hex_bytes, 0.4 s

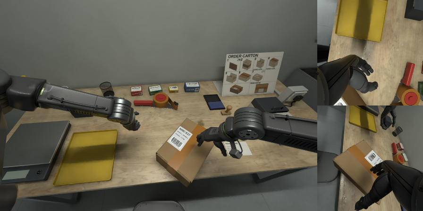R 208 486 198, 26 95 -19, -76 33 56, 81, tips 13 -11 103, 17 88 105, 3 90 105, -10 90 102, -24 88 86. L -110 489 353, 37 54 75, 40 -83 40, 25, tips 12 -20 104, 17 -58 105, 4 -59 105, -11 -59 102, -23 -61 92. Base. Head 0 49. Camera 1557, 0 75 66, 100 0 0

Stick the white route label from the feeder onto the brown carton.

78393A7F17FE80780D000800800800800800800800800800800800800800800800800800800800800800AE1800800800800800800800800800800800800800800800800800800800800
